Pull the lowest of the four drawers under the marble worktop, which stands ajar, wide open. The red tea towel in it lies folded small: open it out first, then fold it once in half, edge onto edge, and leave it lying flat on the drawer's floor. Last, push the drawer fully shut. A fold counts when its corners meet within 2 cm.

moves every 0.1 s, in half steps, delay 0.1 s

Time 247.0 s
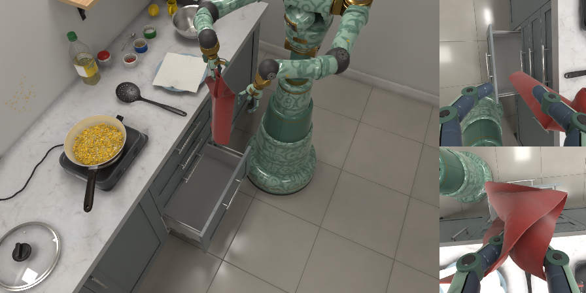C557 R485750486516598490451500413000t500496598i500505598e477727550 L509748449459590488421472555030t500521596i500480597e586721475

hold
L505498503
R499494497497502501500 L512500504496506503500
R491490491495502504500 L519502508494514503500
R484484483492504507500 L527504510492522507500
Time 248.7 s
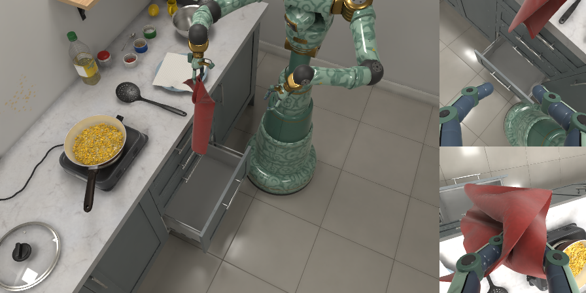C557 R466737467491592462446464424000t500496598i500505598e479720542 L531754458437578501487488599030t500521596i500480597e619732471

R478480477487506511500 L534506513486532509500
R477480479488506510500 L534506513487530507500
R481482481491504509500 L530506511490526506500
R486486488494502508500 L520504509493520505500
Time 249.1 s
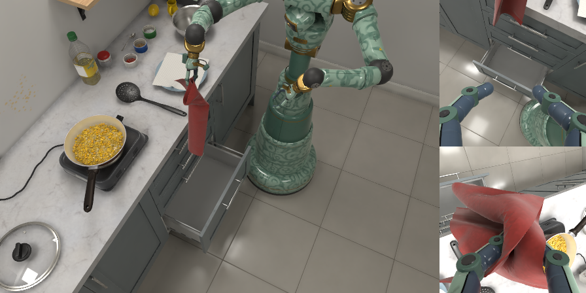C557 R461733462483588455446454430000t500496598i500505598e481718539 L537755460434575508510498599030t500521596i500480597e626733473

R492492494495502504500 L513502505495512504500
R496496498 L507500504497506501500
hold
hold
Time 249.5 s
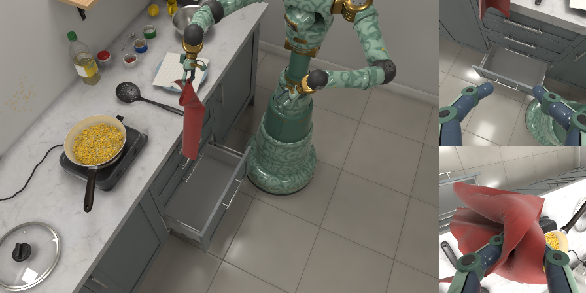C557 R460732460481587454446451431000t500496598i500505598e481717538 L539756461434574511516500599030t500521596i500480597e628733473

hold
hold
hold
R502498505 L498498504
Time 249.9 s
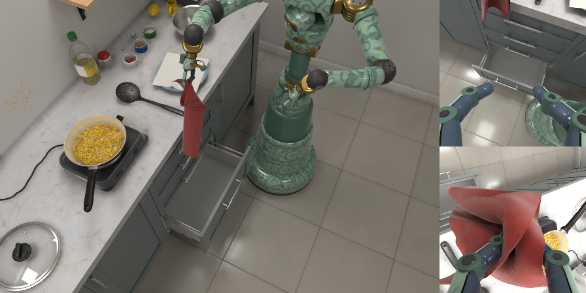C557 R460732460481587454446451431000t500496598i500505598e481717538 L539756461434574511516500599030t500521596i500480597e628733473

hold
hold
hold
hold
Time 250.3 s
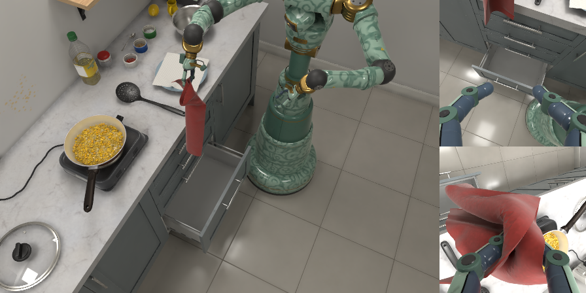C557 R459732461481587454446451431000t500496598i500505598e481717539 L538756461434574511516500599030t500521596i500480597e627733473

hold
Re508510489
Re516524479
Re519528476
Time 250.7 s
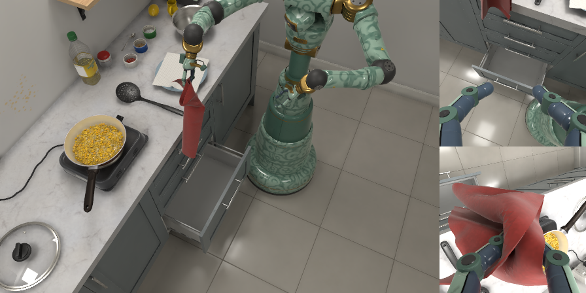C557 R459732461481587454446451431000t500496598i500505598e482720537 L538756461434574511516500599030t500521596i500480597e627733473

Re521528477
Re523524474
Re526522473
Re528520472
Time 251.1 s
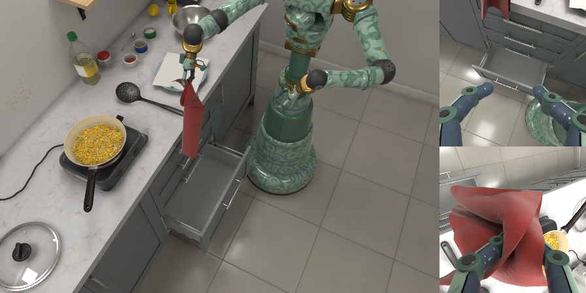C557 R459732461481587454446451431000t500496598i500505598e487726533 L538756461434574511516500599030t500521596i500480597e627733473

Re528516472
hold
hold
hold
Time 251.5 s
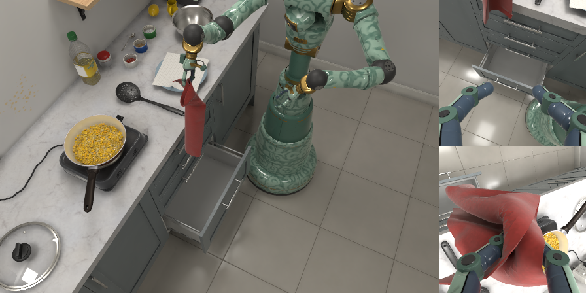C557 R460732461481587454446451431000t500496598i500505598e490728530 L538756461434574511516500599030t500521596i500480597e627733473

hold
hold
hold
hold
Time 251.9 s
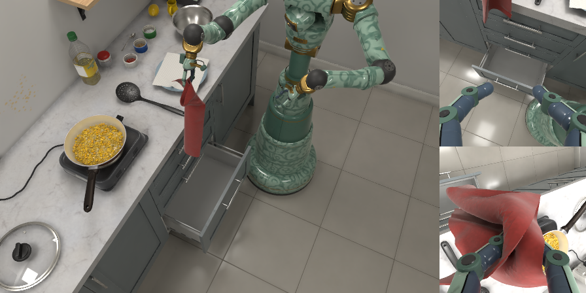C557 R460732461481587454446451431000t500496598i500505598e490728530 L538756461434574511516500599030t500521596i500480597e627733473

hold
hold
hold
hold
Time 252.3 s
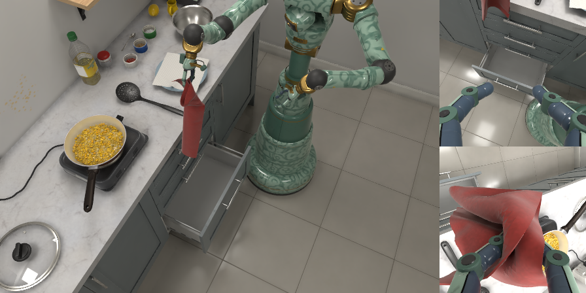C557 R460732461481587454446451431000t500496598i500505598e490728530 L538756461434574511516500599030t500521596i500480597e627733473

hold
hold
hold
hold
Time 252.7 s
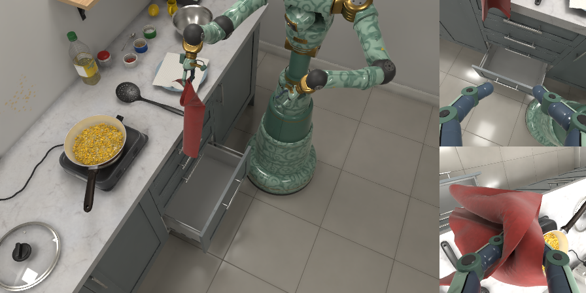C557 R460732461481587454446451431000t500496598i500505598e490728530 L538756461434574511516500599030t500521596i500480597e627733473

hold
hold
hold
hold
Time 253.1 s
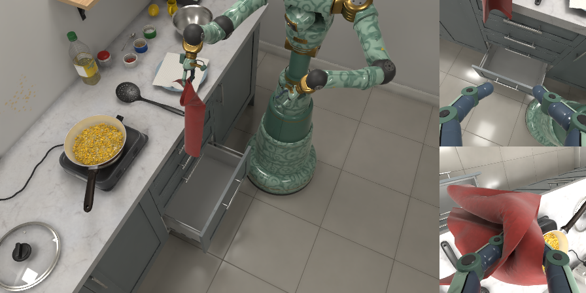C557 R460732461481587454446451431000t500496598i500505598e490728530 L538756461434574511516500599030t500521596i500480597e627733473

hold
R499516497496500503500
R497536492495500504500
R495546488493500505500
R496548486493500505500
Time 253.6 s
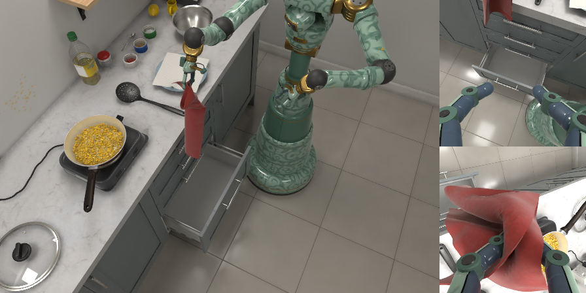C557 R459737459479585452447449433000t500496598i500505598e491732531 L538756461434574511516500599030t500521596i500480597e627733473

R496550486494500506500
R496550486494500506500
R496550486493500505500
R495548488492500507500
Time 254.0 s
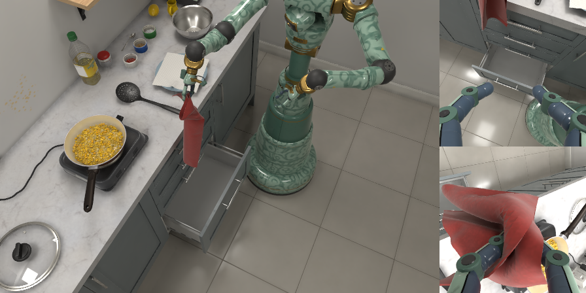C557 R457748455476582448449443435000t500496598i500506598e492738531 L538756461434574511516500599030t500521596i500480597e627733473

R497540489494500506500
R497532492495500504500
R499516497
hold
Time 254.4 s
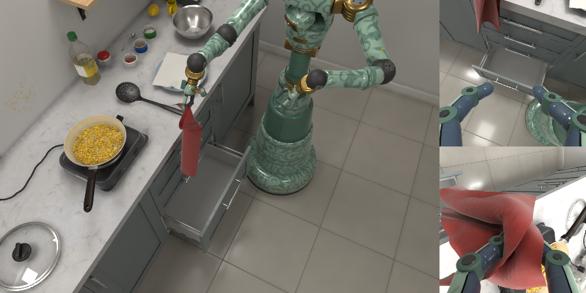C557 R456757452473579445451439437000t500496598i500506598e494741532 L538756461434574511516500599030t500521596i500480597e627733473

R503498504
hold
hold
L501500503
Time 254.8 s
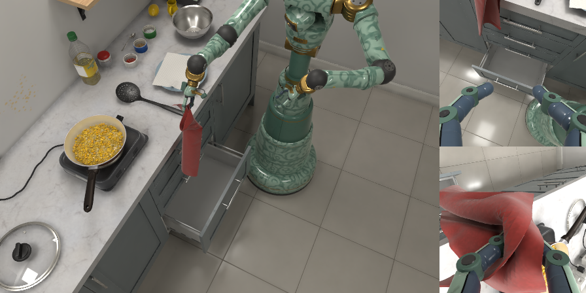C557 R456757452473579444451439438000t500496598i500506598e494741532 L538756461434574511516500599030t500521596i500480597e627733473

R503504504e504504493 L501506503e496512500
R501514503e506514492 L501514503e495528502
R501524503e505524491 L501524503e492540503
R503534504e504534493 L501534503e492550503
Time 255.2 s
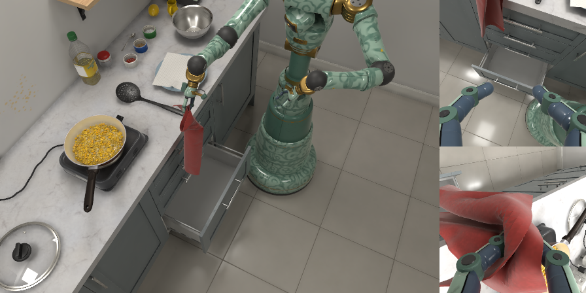C557 R456759452473579444451439438000t500496598i500506598e494744531 L538758461434574511516500599030t500521596i500480597e627738474

R503542504e503540495 L501542503e494556503
R503550504e503542495 L501550503e494558503
R503546504e503540495 L503546504e495552502
R501538503e501538494 L502538501e496546500
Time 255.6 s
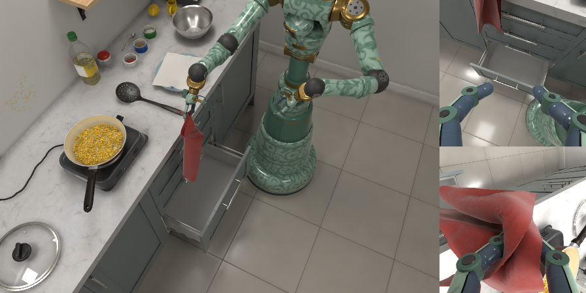C557 R456770452473579445451439437000t500496598i500506598e495754531 L538769461434574511516500599030t500521596i500480597e626750474

R501536503e501538494 L501538503e494548499
R503538504e501540494 L501540503e494550499
R503538504e501538494 L501538503e496546500
R503536504e501536494 L501536503e496544500
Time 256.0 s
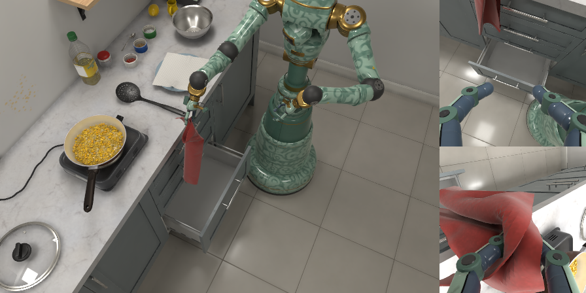C557 R456779452473579444451439438000t500496598i500506598e495764531 L538777461434574511516500599030t500521596i500480597e626761475

R501534503e498534495 L502534501e496542500
R501534503e498536495 L502534501e495544497
R501538503e501540494 L501538503e494548499
R503542504e501542494 L501542503e496548500
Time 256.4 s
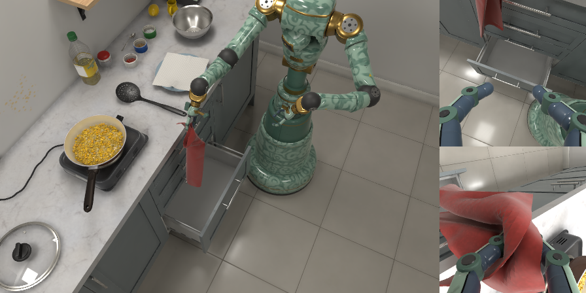C557 R456787452473579444451439438000t500496598i500506598e495773531 L538785461434574511516500599030t500521596i500480597e625770474

R503538504e500540496 L501538503e496546500
R501536503e498538495 L501538503e496546500
R501538503e499538493 L501538503e496546500
R503538504e501540494 L501538503e496544500
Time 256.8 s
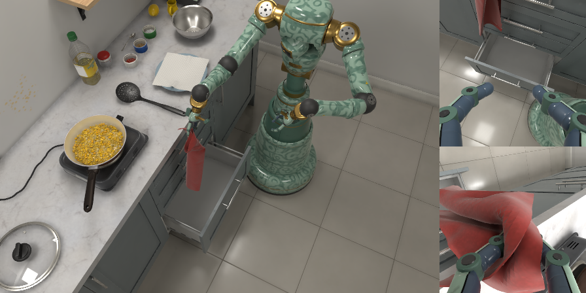C557 R456796452473579444451439438000t500496598i500506598e495783530 L538795461434574511516500599030t500521596i500480597e625780474

R503536504e500538496 L501536503e496544498
R501532503e498536495 L501534503e495544497
R501534503e499538493 L501536503e495546497
R503536504e499540493 L501538503e494548499
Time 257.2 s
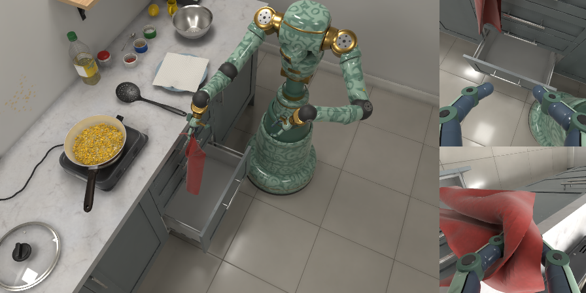C557 R456804452473579444451439438000t500496598i500506598e494792530 L538803461434574511516500599030t500521596i500480597e625790474

R503536504e498540495 L502534501e494546499
R501528503e499536493 L502528501e495544497
R501518503e497530492 L503520504e493536496
Re499514493 Le494522499
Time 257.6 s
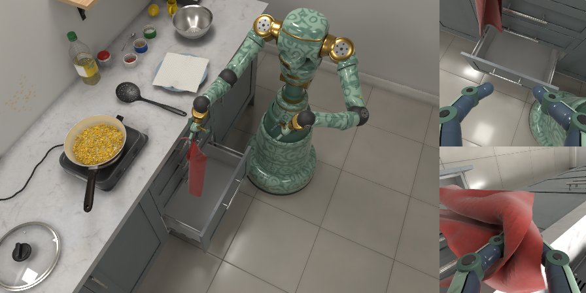C557 R456811452473579444451439438000t500496598i500506598e494801529 L538810461434574511516500599030t500521596i500480597e624799474

hold
hold
hold
hold
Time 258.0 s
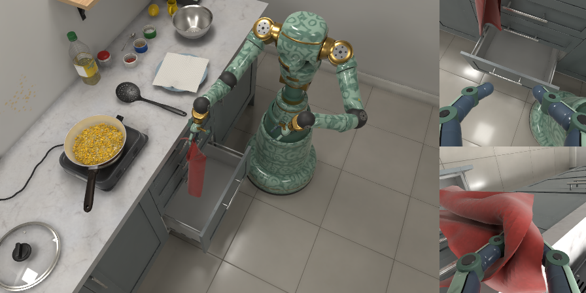C557 R456812452473579444451439438000t500496598i500506598e494801529 L539810461434574511516500599030t500521596i500480597e624800474

hold
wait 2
R501502503 L501502503
R501508503e500506496 L501508503e496512500
R503514504e500516496 L502514501e494522499
